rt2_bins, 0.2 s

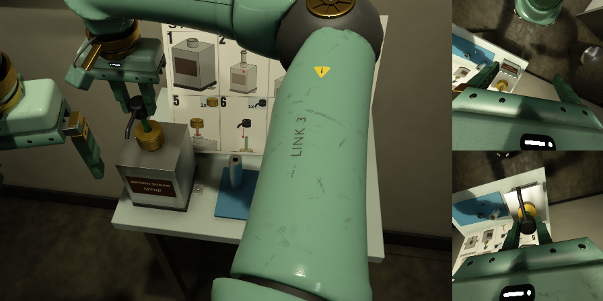R 527 -121 251, 0 0 -100, 27 96 0, 31. L 346 -39 337, 0 0 -100, 0 100 0, 110. Camera 74 -244 696, 61 -2 -79, -10 -99 -6

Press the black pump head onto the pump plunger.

0 128 127 126 128 128 128 255 128 128 128 128 128 128 0
